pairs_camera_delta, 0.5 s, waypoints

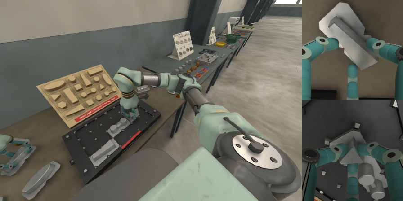R -109 82 581, -1 73 68, -21 67 -72, 18, tips 0 -17 145, 14 8 146, -16 9 146. L -590 245 444, 0 73 69, -98 -12 12, 48, tips 0 32 146, 28 -16 147, -28 -16 146. Base. Camera 493, 0 -73 -69

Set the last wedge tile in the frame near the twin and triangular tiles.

R: position x=+1 y=+5 z=+5 rotation rx=-0.3 ry=-0.6 rz=+0.6 grip=+3 thumb thumb_x=+0 thumb_y=+27 thumb_z=-17 index index_x=-35 index_y=-18 index_z=-29 middle middle_x=+36 middle_y=-20 middle_z=-30 | L: position x=+0 y=+3 z=+3 rotation rx=+0.1 ry=-0.1 rz=+0.0 thumb thumb_x=+0 thumb_y=-1 thumb_z=+0 index index_x=+0 index_y=+0 index_z=+0 middle middle_x=+0 middle_y=+0 middle_z=+0 | base forward=+0 left=+0 turn_left=+0.0
